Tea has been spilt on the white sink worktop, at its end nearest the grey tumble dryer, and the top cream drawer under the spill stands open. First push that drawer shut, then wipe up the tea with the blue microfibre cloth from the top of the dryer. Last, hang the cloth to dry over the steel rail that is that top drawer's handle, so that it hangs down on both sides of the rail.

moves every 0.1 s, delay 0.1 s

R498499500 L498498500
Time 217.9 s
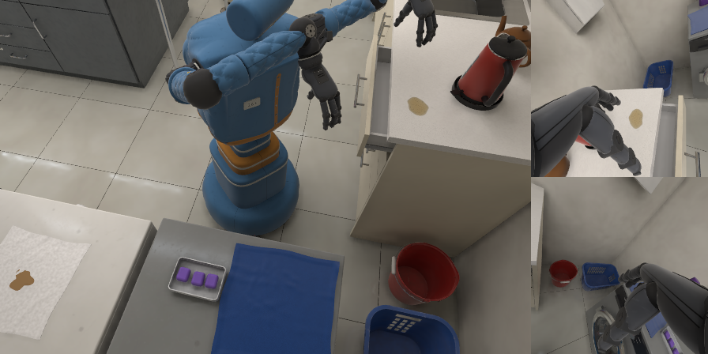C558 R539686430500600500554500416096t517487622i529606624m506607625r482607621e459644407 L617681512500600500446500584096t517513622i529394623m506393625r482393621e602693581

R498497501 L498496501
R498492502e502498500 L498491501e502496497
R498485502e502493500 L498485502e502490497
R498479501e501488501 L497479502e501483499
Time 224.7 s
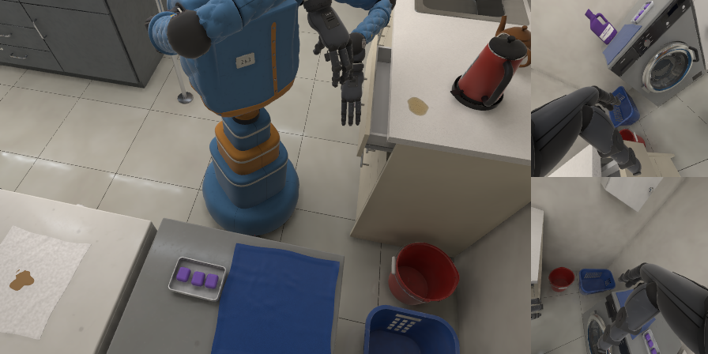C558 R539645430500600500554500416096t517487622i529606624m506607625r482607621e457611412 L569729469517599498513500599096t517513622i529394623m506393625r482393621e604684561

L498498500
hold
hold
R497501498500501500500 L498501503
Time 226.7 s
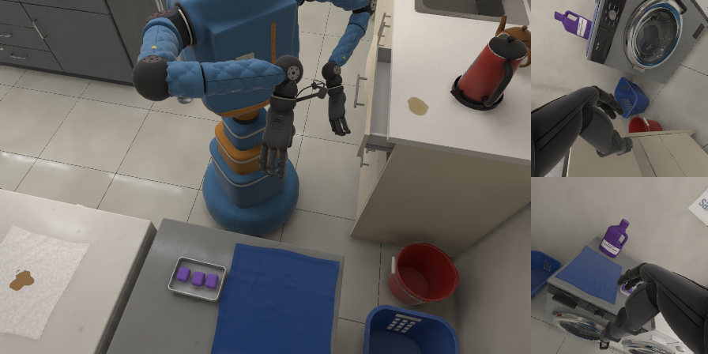C558 R507687382506600495462498407085t517497624i528598625m506599624r483598621e436629397 L573768483549587489521500598039t517477623i526424624m506420624r484417621e591696575

R479524472500517499500t500499500i500499500m500499500
R479524472499517498500t500505500i500497500m500498500r500498500
R479525472499517498500t500498499i500502499m500498500
R480524471499516499500t500500499i500498499m500497500r500498500
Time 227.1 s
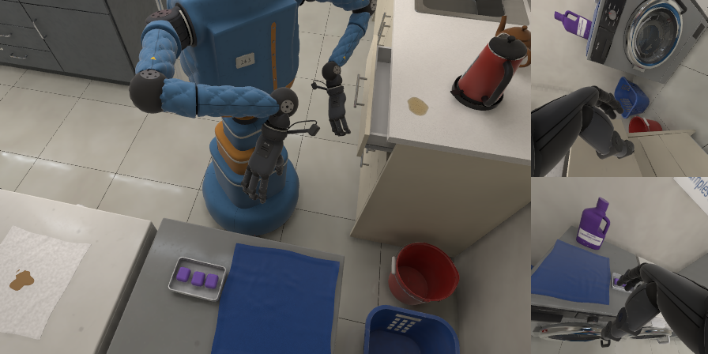C558 R498698369507600493439499421078t517501624i528595625m506596624r483596621e433637395 L573768483549587489521500598054t517489624i527418625m506418625r484417621e591696575

R480524471499516499500t500503500i500498500m500497500
R480524472499517498500t500501500i500499500r500498500
R480526473499516499500t500502500i500499500r500498500
R482528474500514499500t500505500i500496500m500498500
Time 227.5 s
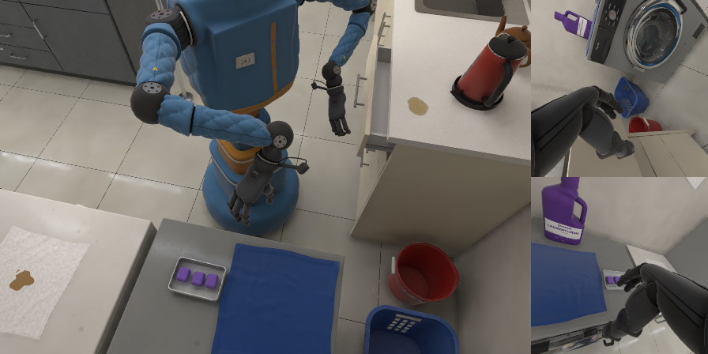C558 R491708357507599491423499436075t517502624i528594625m506594624r483594621e432642394 L573768483549587489521500598054t517489624i527418625m506418625r484417621e591696575

R486533477500510499500t499500500i500501500m500499500
R490538480499506499500t500498500i500499500
R493542483
R495541486i500499500
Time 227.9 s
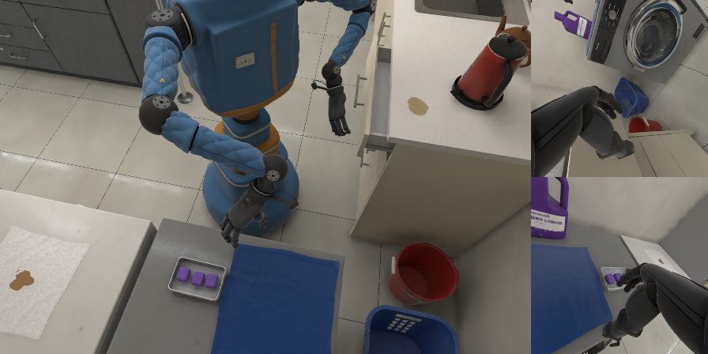C558 R485727346506599490415500447074t517502624i528592625m506593624r483593621e435654393 L573768483549587489521500598054t517489624i527418625m506418625r484417621e591696575

R497525492t500499500
R499507498
hold
hold
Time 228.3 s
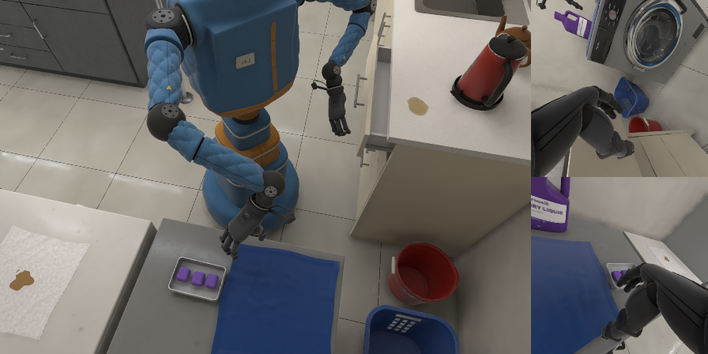C558 R484734343506599490415500447075t517501624i528592625m506593624r483593621e437658394 L573768483549587489521500598054t517489624i527418625m506418625r484417621e591696575

hold
hold
R499497501
hold
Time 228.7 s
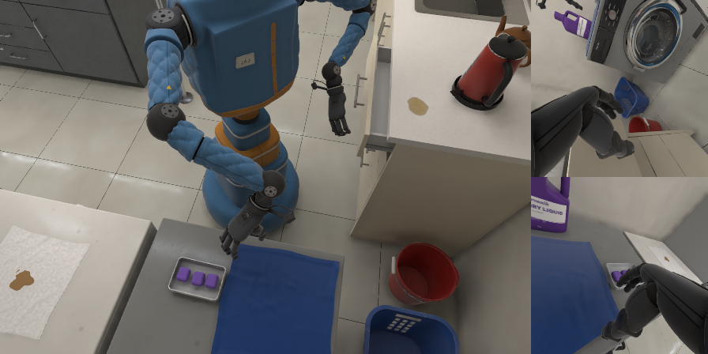C558 R484734343506599490415500447075t517501624i528592625m506593624r483593621e437658394 L573768483549587489521500598054t517489624i527418625m506418625r484417621e591696575

hold
hold
R499499501 L514499498
L528499494
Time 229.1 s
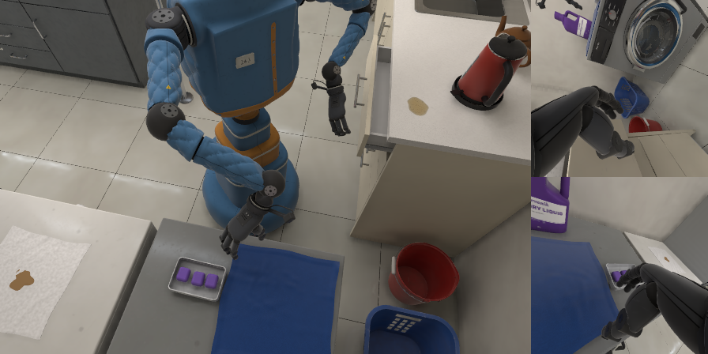C558 R484734344507599490415500447075t517501624i528592625m506593624r483593621e437658393 L575768483549587489521500598054t517489624i527418625m506418625r484417621e592695574

L534498493
L534498493
L533498493
L540499493
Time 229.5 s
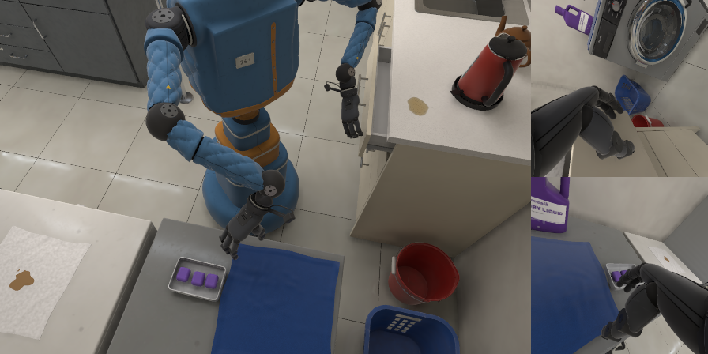C558 R484734344507599490415500447075t517501624i528592625m506593624r483593621e436658393 L587768480548587489522500598054t517489624i527418625m506418625r484418621e595691574

L539499492r500499500
L536498493
L530498494
L526498495r500498501
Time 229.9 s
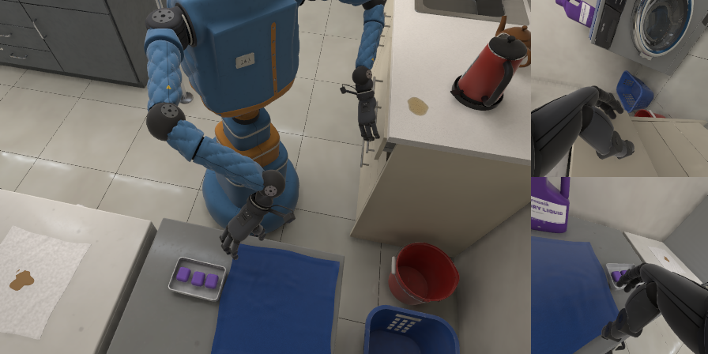C558 R484734344506599490415500447075t517501624i528592625m506593624r483593621e437658393 L602768477548587489522500598054t517489624i527418625m506418625r484418621e598687572

L522498496
L521499497
L514499498r500498500
hold
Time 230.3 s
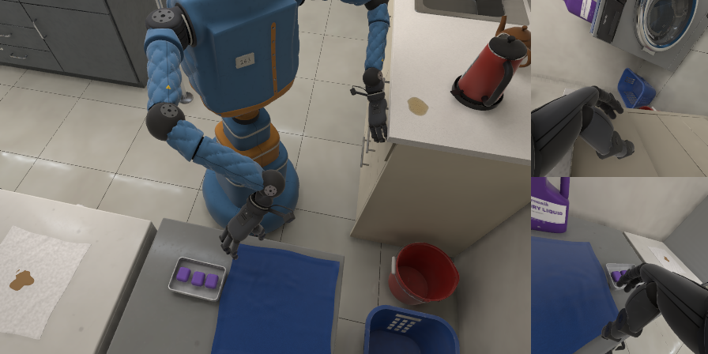C558 R484734344506599490415500447075t517501624i528592625m506593624r483593621e436658393 L611768475549587489522500598054t517489624i527418625m506418625r484417621e600686570

hold
L501498500
R499501500t500502500i500498500m500498500r500498500 L498498500
R497514499i500499500m500499500 L485496503r500501500
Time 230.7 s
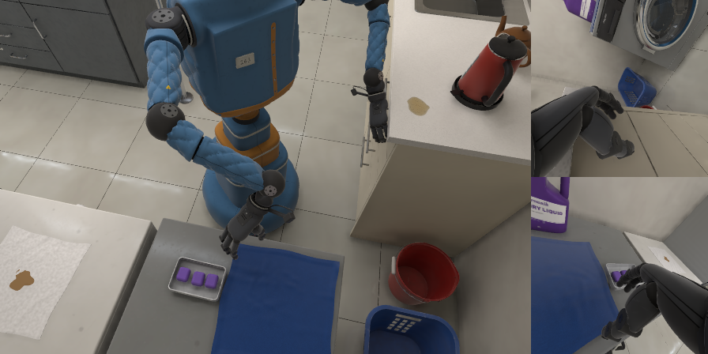C558 R484734343506599490415500447074t517501624i528592625m506592624r483593621e437658393 L612768475550586489522500598054t517489624i527418625m506418625r484416621e600686570

R495528497t500509500i500495500m500497500r500497500 L471494507
R494531497500499500500t499500500i500501500m500499500 L463494509
R495528498t500508500i500495500m500496500 L465493508e497502504
R497522499t500498500i500500499m500499500 L478495505e499501501
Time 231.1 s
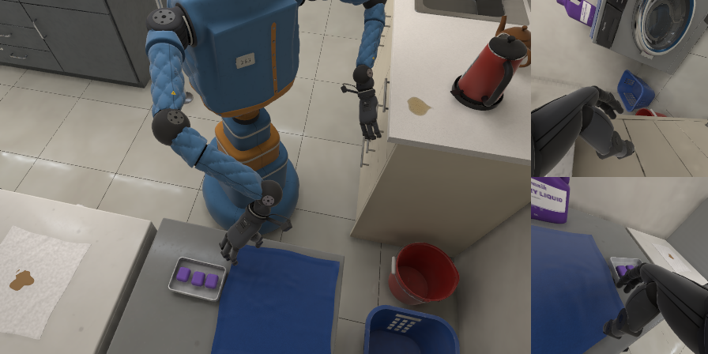C558 R483747342506599490416500446067t517506624i527590625m506590624r484590621e439665395 L598766477549587489521500598055t517489624i527418625m506418625r484417621e598687572

R499516500i500499500 L492498503e500501499
R499508500
R499502501i500501500
R499498501
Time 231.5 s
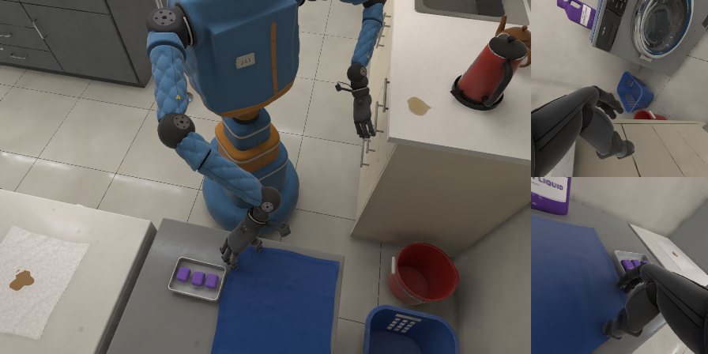C558 R482752342506599490416500446068t517505624i527589625m506589624r484590621e440668395 L596766478549587489521500598055t517489624i527418625m506418625r484417621e598687572

hold
hold
R499501501
R499502501
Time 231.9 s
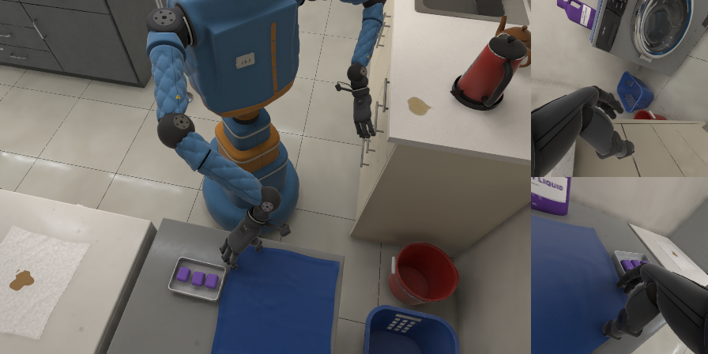C558 R482752342506599490416500446068t517505624i527589625m506589624r484590621e440668395 L596766478549587489521500598055t517489624i527418625m506418625r484417621e598686573

hold
hold
Rt500503499i499494500m500495500r500495500
hold
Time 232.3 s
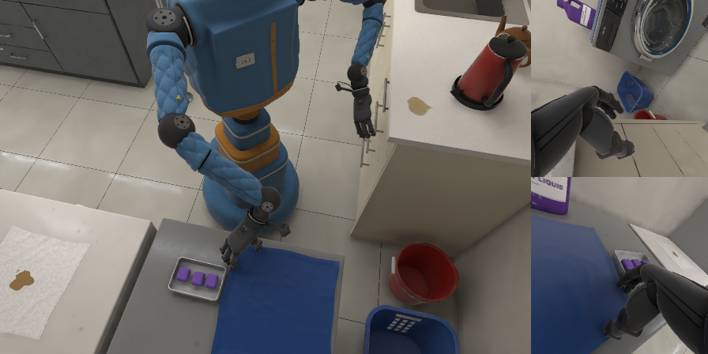C558 R482752342506599490416500446067t517505624i527588625m506589624r484589621e440669395 L596766478549587489521500598055t517489624i527418625m506418625r484417621e598687572

Rt500504500i499494500m500495500r500495500
Rt500506500i499495500m500495500r500495500
Rt500506500i499495500m500495500r500495500
Ri500495500m500495500r500495500
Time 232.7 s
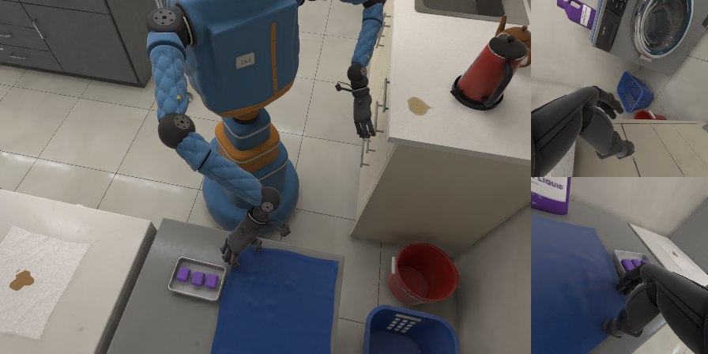C558 R482752342506599490416500446056t517510623i527581625m506584624r484583621e440669395 L596766478549587489521500598055t517489624i527418625m506418625r484417621e598687572

Rt500505500i500495500m500495500r500495500
Ri500495500m500496500r500495500
R499500500t500504500i500495500m500496500r500495500
Rt500504500i500495500m500496500r500495500
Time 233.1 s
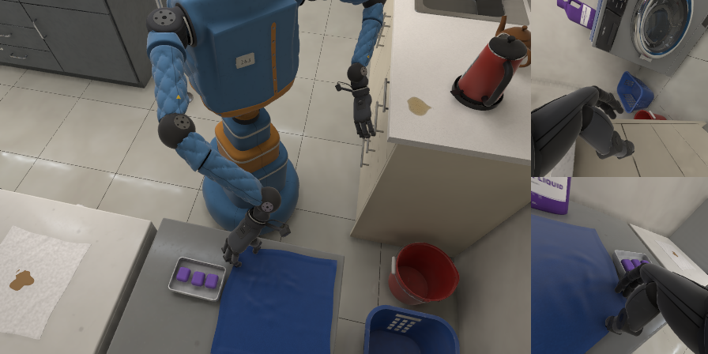C558 R482752342506599490416500446045t517515623i526575625m506578624r485576621e440669395 L596766478549587489521500598055t517489624i527418625m506418625r484417621e598687572

Rt500504500i500495500m500496500r500495500
Rt499504500i500495500m500496501r500495500
Rt499504500i500495500m500496501r500495500
Rt500504500i500495500m500496500r500495500
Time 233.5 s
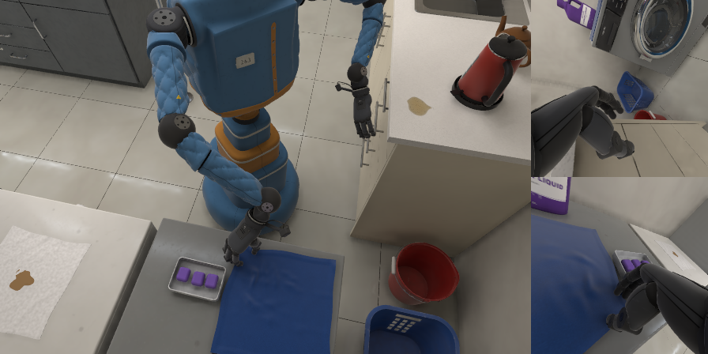C558 R482752342506599490416500446036t517519623i525569625m506574624r485570621e440669395 L596766478549587489521500598055t517489624i527418625m506418625r484417621e598687572

Rt500504500i500495500m500495500r500495500
Rt500505500i500495500m500495500r500495500
Rt500505500i500495500r500495500
Rt500505500i500495500m500496500r500495500
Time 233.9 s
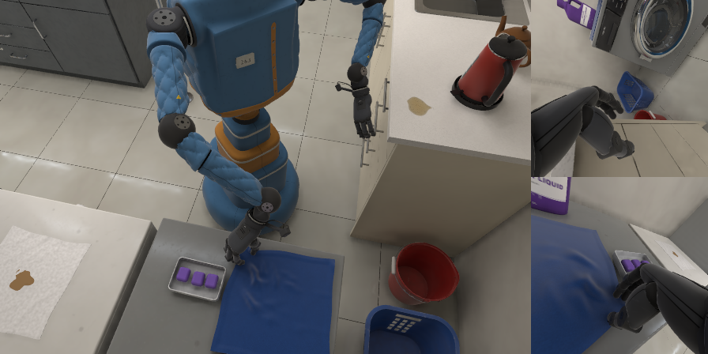C558 R482752342506599490416500446027t517522624i525564625m506569624r486564621e440669395 L596766478549587489521500598055t517489624i527418625m506418625r484417621e598687572

Rt500505500i500495500m500496500r500495500
R499500501t500505500i499494500m500496501r500495500
Rt500506500i499494500m500496501r500495500
Rt500506500i499494500m500496501r500495500
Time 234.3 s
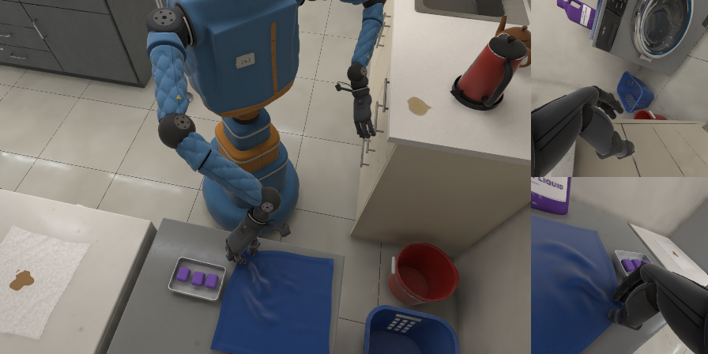C558 R482752342506599490416500446018t517527624i524558625m506564624r486558621e440669395 L596766478549587489521500598055t517489624i527418625m506418625r484417621e598687572

Rt500506500i499493500m500495500r500495500
Rt500507500i499493499m500495500r500495500
Rt500507500i499493499m500495500r500494500
Rt500508499m500495500r501494500
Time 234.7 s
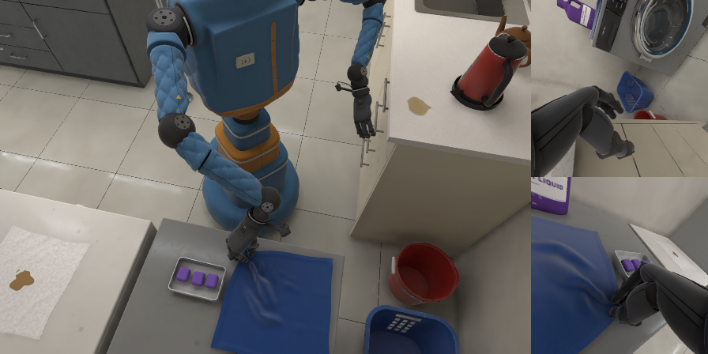C558 R482752342506599490416500446005t517532625i524551625m506558625r487552621e440669395 L596766478549587489521500598055t517489624i527418625m506418625r484417621e598687572

Rt500509499m500495500
Rt500509499m500494500
Rt500509499m500494499
Rt500510499m500499499
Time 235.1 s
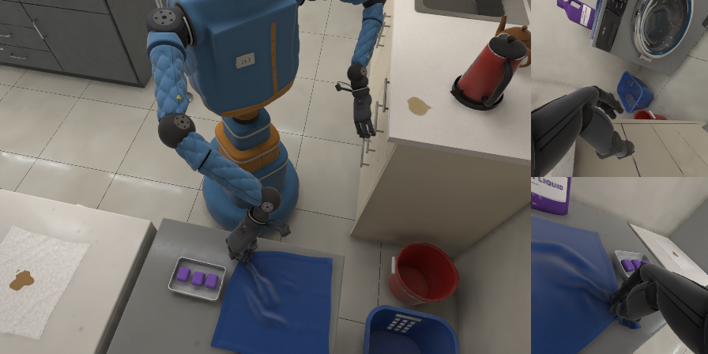C558 R482752342506599490416500446000t517537625i524549624m506555626r487548621e440668395 L596766478549587489521500598055t517489624i527418625m506418625r484417621e598687572

Rt501511496i500498499m500496498
Rt502523491i499490496m500492497
Rt504533484i499483493m500488495
Rt505535482i498482491m500488494
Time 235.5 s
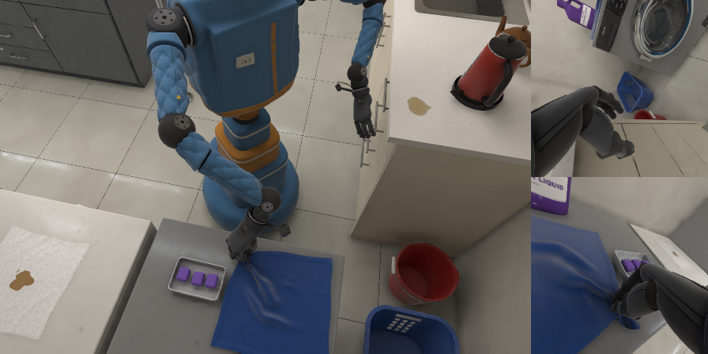C558 R483752342506599490416500446000t516541624i524549624m506554625r487548621e440669395 L596766478549587489521500598055t517489624i527418625m506418625r484417621e598687572

Rm500488494
hold
hold
R500487500 L490480492500500498500
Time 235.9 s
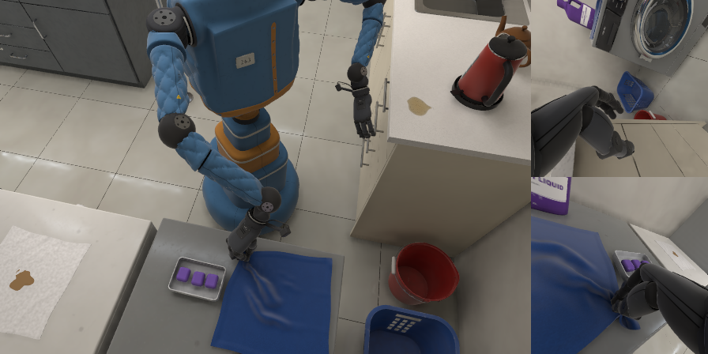C558 R483752342506599490416500446000t516541624i524548624m506554625r487548621e440669395 L596766478549587489521500598055t517489624i527418625m506418625r484417621e598687572

R501473498e499483497 L481461484499500496500
R501466497 L478454481499500496500
R501466499500499500500t506532484 L479456482499500497500
R502465501500496501500 L482460483499500500500
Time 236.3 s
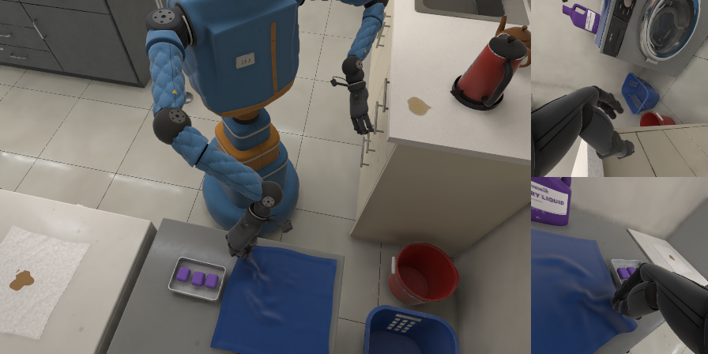C558 R483741341507599490416500446000t515543623i524549624m506555626r487547621e439662394 L589750471553584488521500598055t517489624i527418625m506418625r484417621e599687570

R504464503501494501500 L485465485498499503500t500501500i500499500m500499500
R506463506501491501500 L488471486497499506500
R508462509501488501500 L491477488497499510500t500502500i500498500m500498500r500499500
R509461511501485502500 L495483489496498513500i500499500
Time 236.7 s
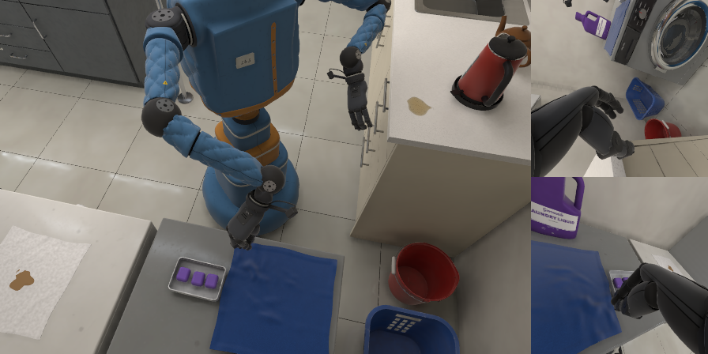C558 R486724343506599492425499434000t514545623i524549624m506553625r487547621e434651393 L583735464545588486519506598056t517490624i527417625m506417625r484417621e601687563

R509461513502484502500t504510496i500495497m500495498r500504500 L498487491495498515500t500502500i500498500m500498500r500498500
R510460514502483502500 L499489491495498517500i500499500
R510460514502483503500t504512496i499493497 L499489491495498517500t500502500i500498500m500498500r500498500
R511461514502483503500t504518493i499489496m500494497 L498489491495498517500
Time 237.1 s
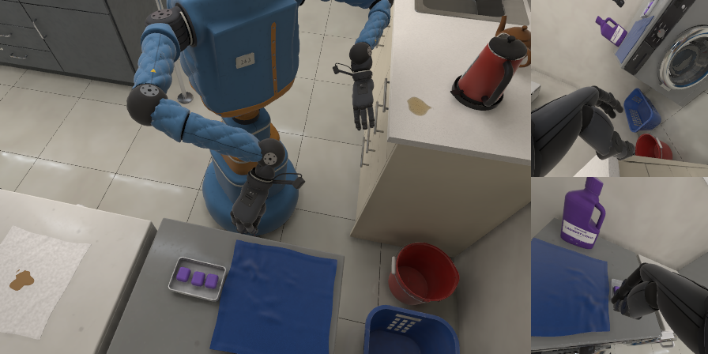C558 R490709348504600495441498419000t515544623i524551624m506552625r487550621e430643393 L581731460526595481514515598059t517491624i527415625m506415625r484415621e602684564

R511462515502483502500t503513495i499492497m500495498 L499490492495498517500t500502500i500498500m500498500r500498500
R512464516501483502500t502503498i500497499m500498499 L499490492495498517500
R513467517501483501500t502499500i500500499m500499500 L498489491495498517500t500502500i500498500m500498500r500498500
R516472518500483501500i500501500m500499499 L498489491495498517500i500499500m500499500
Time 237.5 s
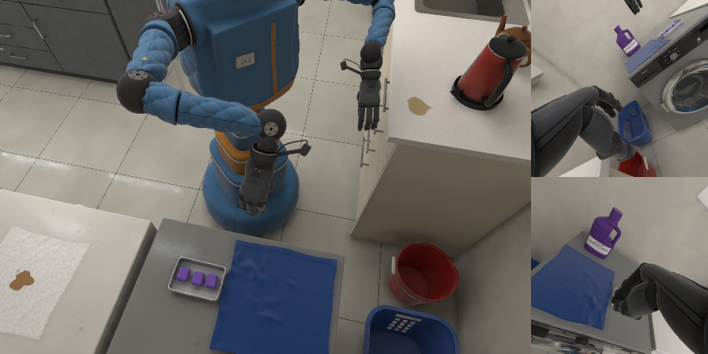C558 R497691356502600498468498405000t515542623i524551625m506553625r487551621e426633395 L580727455498596474505526596064t517493624i527413625m506413625r484413621e604681565

R518476519500483501500t501502499i500499500 L498490492496498517500t500502500i500499500m500498500r500498500
R522480521499483501500t501503499 L499491492496498516500i500499500m500499500
R523484523498483500500e508488504 L498491492495498516500t500502500i500498500m500498500r500498500
R525488525498483500500t501503499i500498499m500498499e509492503 L498491492495498517500m500499500
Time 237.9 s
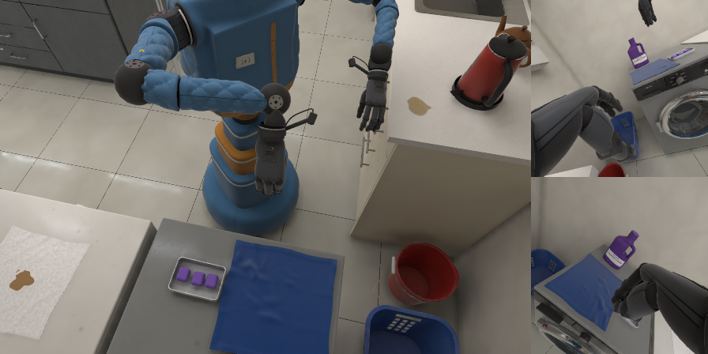C558 R505683363501600497490497401000t515542623i524552625m506553625r487551621e427629396 L579723451478592468496532595066t517495624i527412625m506411625r484411621e604680565

R527491526498483499500e512495502 L498491491495498517500t500502500i500498500m500498500e502498495
R528494526498483499500 L498491491495498517500m500499500r500499500e501501494
R528495527497483499500 L497491491495498517500t500502500i500498500m500498500r500498500e500505495
R529496528497483499500 L497492492496498517500i500499500
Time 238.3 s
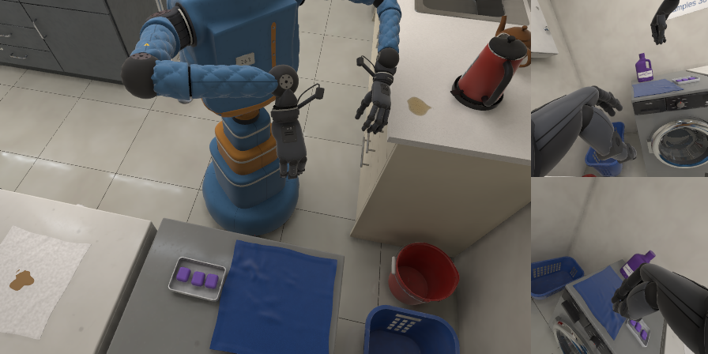C558 R519680376503600493520492402000t515542623i524552625m506552625r487551621e433626398 L578719446454579459482537591070t517497624i528410625m506410625r484410621e604680563

R530495527497483499500 L497491492496498517500t500502500i500498500m500498500r500498500
R529496527497483499500 L497491491495498517500i500499500
R528496527497483498500 L497491491495498517500t500502500i500498500m500498500r500498500
R528496527497483498500 L496491491496498517500m500499500
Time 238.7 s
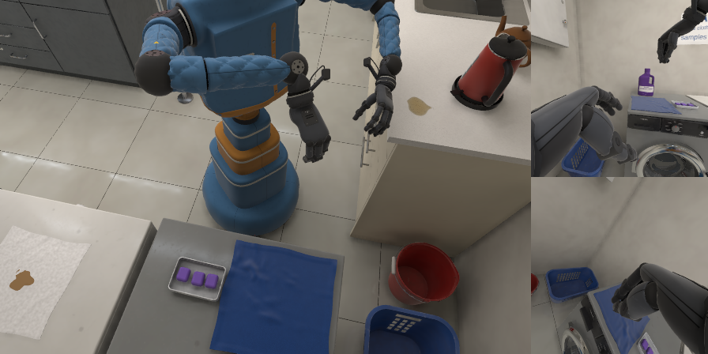C558 R533678388507599489544487411000t515542623i524552625m506552625r487551621e441625399 L577715442437561453470537588074t517499624i528408625m506408625r483408621e602688562

R529496527497483499500i500499500 L496492491496498517500t500502500i500498500m500498500
R529495527497483499500 L496492491495498517500m500499500
R527496525498484499500 L496492491495498517500m500498500r500498500
R515497516499490499500 L496492491495498516500t500501500i500499500m500499500
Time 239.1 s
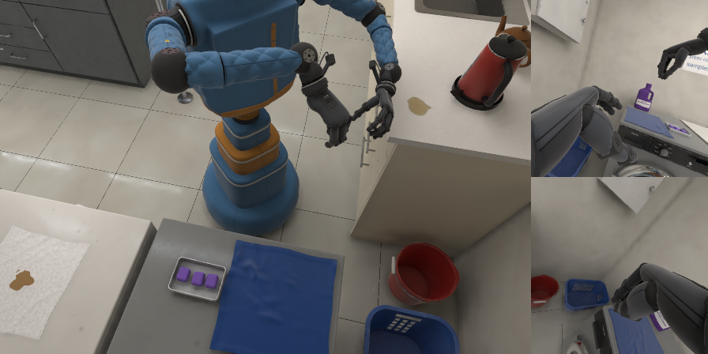C558 R546677399511599487565483426000t515542623i524552625m506552625r487551621e449625401 L575711437425540447458533585078t516501624i528406625m506406625r483406621e595699559

R503498505 L496492491495498516500t500502500i500498500m500498500
R498499500500500499500 L495492491496498517500m500499500
L496492491496498517500m500498500r500498500
L496492491495498517500i500499500m500499500
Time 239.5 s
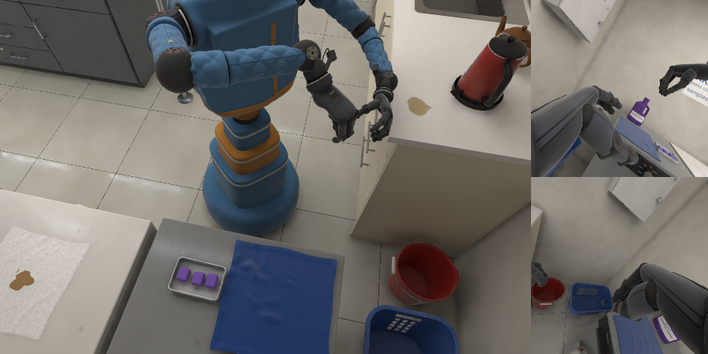C558 R547677401512598487567483428000t515542623i524552625m506552625r487551621e449625401 L574708433420519444449528582081t516503624i528404625m506405625r483405621e590707556

L495492491495498517500t501501500i500498500m500498500e483518488
L495492491496498517500i500499500e483516488
L495492491496498517500t500502500i500499500m500498500r500498500e478519487
L494492490495497517500e475520486
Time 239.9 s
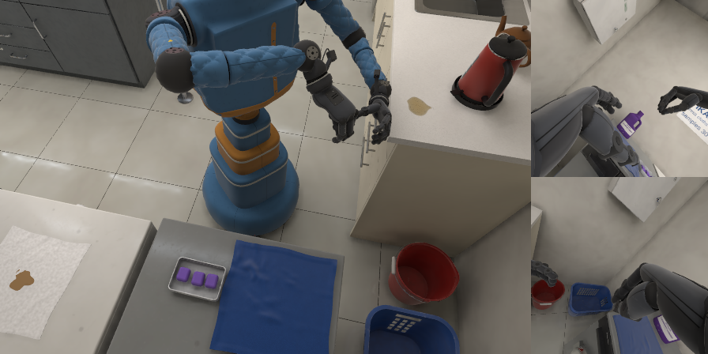C558 R547677401512598487567483428000t515542623i524552625m506552625r487551621e449625401 L572703429420490441440518578085t517504624i528403625m506402625r483403621e579718550

L494492490495497516500t500502500i500498500m500498500e473520485
L495492491496498516500m500499500e471519484
L494492491496498517500t500501500m500498500r500498500e469517483
L494492491495498517500m500499500e471514483
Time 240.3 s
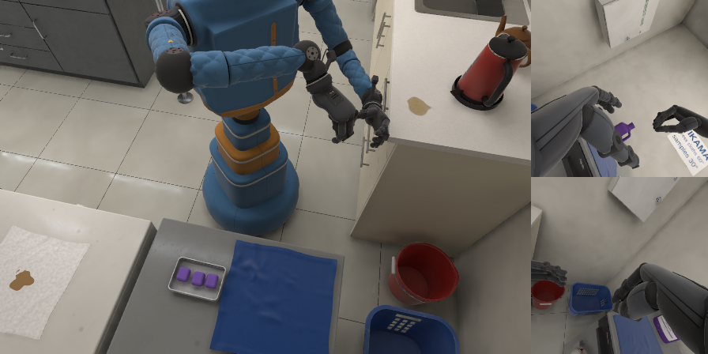C558 R547677401512598487567483428000t515542623i524552625m506552625r487551621e449625401 L571700425427469439435508575088t517506624i528401625m506401625r483401621e570724546

L495492491496498516500e475511484
L496495495498499510500e485506490
Ri500498499 L498497499
hold
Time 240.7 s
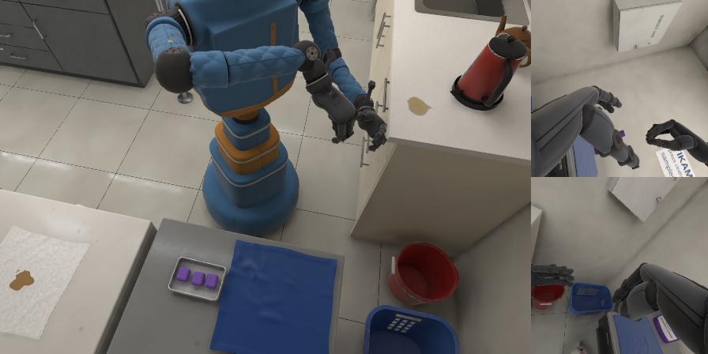C558 R547677400512598487567483428000t515542623i524552625m506552625r487551621e449625401 L570697421435453440432499574089t517506624i528401625m506400625r483400621e560729540

hold
R488504492501507500500
R478510483502515500500t501501500i500501500m500499500r500501500
R474512479503518500500t501493500i501507501m500505500r499507500
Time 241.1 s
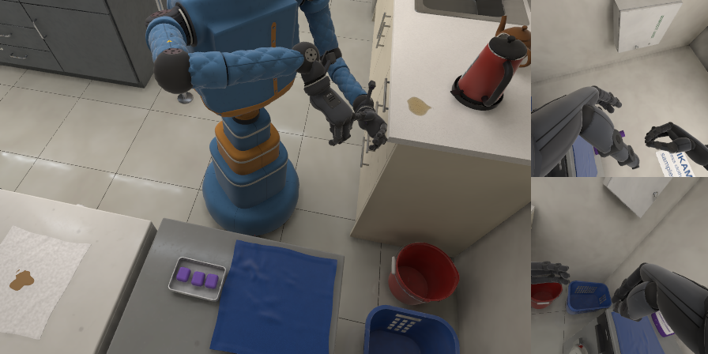C558 R544679398511599487561484423000t515542623i524552625m506552625r487551621e448625401 L570697422435453440432499574089t517506624i528401625m506400625r483400621e560729540

R474512479503518501500t501495500i500505500m500503500r500504500
R474512480503517501500t500490500i501508500m500508500r499508499
R475512481502517501500t500496500i500502500m500503500r500503500
R475512480502517501500t500493500i501507500m500507500r499507500
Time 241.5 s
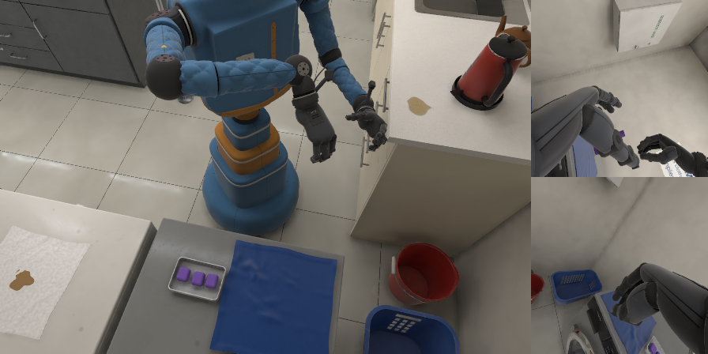C558 R533684388507599490538488408007t516535623i525559625m506558625r486558621e444628399 L570697421435454440432499574089t517506624i528401625m506400625r483400621e560729540

R475512480503518501500t501497500i500503500m500503500r500503500e493505497
R475512480503518500500t501493501i501508500m500508500r499508500e494503498
R475512480502517500500t501498501i500502500m500503500r500503500e493506497
R474511480502517501500t500494501i501506500m500507500r499507500
